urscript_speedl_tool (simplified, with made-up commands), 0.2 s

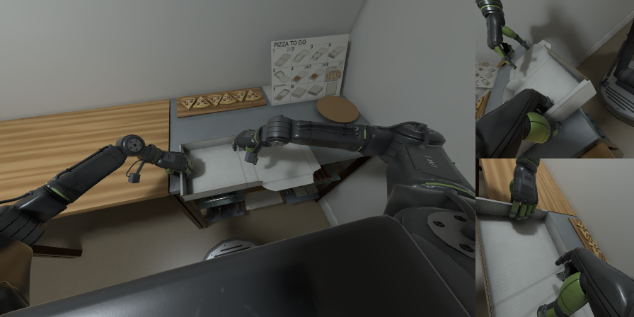R 27 521 361, 3 100 2, -77 1 64, 57, tips 15 -2 124, 15 96 125, 6 44 74, -10 40 66, -21 39 59. L -226 595 308, -1 100 -1, -99 -1 -12, 4, tips 15 -43 123, 21 -63 124, 3 -62 124, -13 -60 121, -27 -63 109. Base. Head -13 56. Camera 1432, 0 83 55, 100 0 0

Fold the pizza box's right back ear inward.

right: speedl(in_tool([0.086, -0.220, -0.003, 0.30, -0.02, -0.38]), a=5)
right: rq_move(105)
right: set_thumb([0.000, 0.000, 0.000])
right: set_index([0.000, 0.000, 0.000])
right: set_middle([0.000, 0.000, 0.000])
right: set_ring([0.000, 0.000, 0.000])
right: set_little([0.000, 0.000, 0.000])
left: speedl(in_tool([0.000, 0.000, 0.000, 0.00, 0.00, 0.00]), a=5)
left: rq_move(255)
left: set_thumb([0.000, 0.000, 0.000])
left: set_index([0.000, 0.000, 0.000])
left: set_middle([0.000, 0.000, 0.000])
left: set_ring([0.000, 0.000, 0.000])
left: set_little([0.000, 0.000, 0.000])
set_base([0.000, 0.000, 0.00])
set_head([0.00, 0.00])
